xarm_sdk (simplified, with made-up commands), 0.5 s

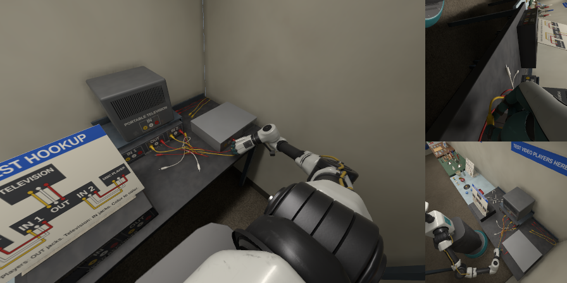R 399 -485 48, 66 -1 -75, -2 100 -3, 0, tips 16 37 124, 16 60 125, 6 44 68, -10 41 60, -22 40 54. Base. Head -38 45. Camera 65 -56 671, 54 -43 -73, -62 -79 1
arm.set_servo_cartesian([399.4, -485.3, 47.8, -177.7, 41.6, -177.5])
arm.set_gripper_position(0)
arm.move_thumb(16.0, 37.0, 123.6)
arm.move_index(15.8, 59.6, 125.2)
arm.move_middle(6.1, 43.6, 67.7)
arm.move_ring(-9.6, 41.3, 59.6)
arm.move_little(-21.8, 40.0, 54.4)
base.move(0.0, 0.0, 0.0)
head.move(-38.2, 45.2)

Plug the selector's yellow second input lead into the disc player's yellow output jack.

arm.set_servo_cartesian([409.3, -482.6, 46.4, -180.0, 40.0, -167.9])
arm.move_thumb(15.5, 40.2, 123.2)
arm.move_index(16.3, 54.1, 123.9)
arm.move_middle(6.0, 43.6, 67.8)
arm.move_ring(-9.7, 41.8, 59.2)
arm.move_little(-21.6, 40.0, 54.6)
base.move(0.1, 0.0, 0.0)
